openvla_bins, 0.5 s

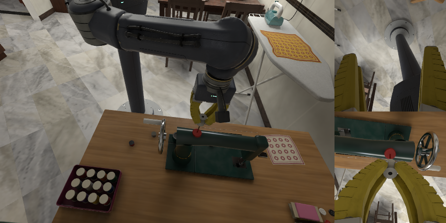R 110 22 487, -4 63 78, -99 -11 3, 10. L -22 -471 640, -5 63 78, -93 25 -26, 110. Camera 698, 5 -63 -78

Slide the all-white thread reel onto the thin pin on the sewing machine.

128 134 135 128 128 128 17 128 128 128 128 128 128 255
